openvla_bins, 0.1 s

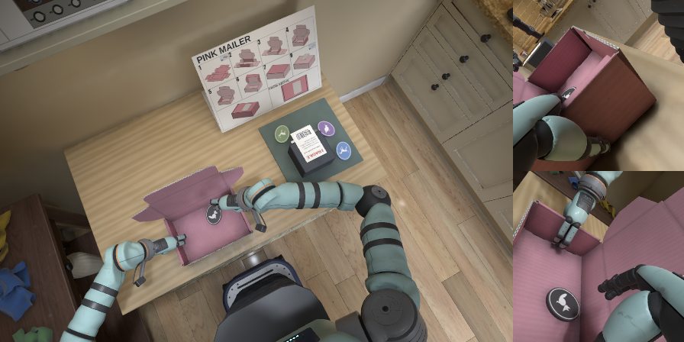R -79 113 955, -1 27 96, -100 -9 2, 81, tips 13 -10 103, 18 88 105, 3 89 105. L -267 246 1026, 4 25 97, -89 45 -8, 5, tips 12 -46 103, 17 -63 105, 4 -64 104. Base. Camera 1940, 0 -27 -96

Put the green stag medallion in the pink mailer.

140 124 128 127 131 135 254 128 128 128 128 128 128 128 128 128 128 128 128 128 128 128 0 128 128 128 128 128 128 128 128 128 128 128 128
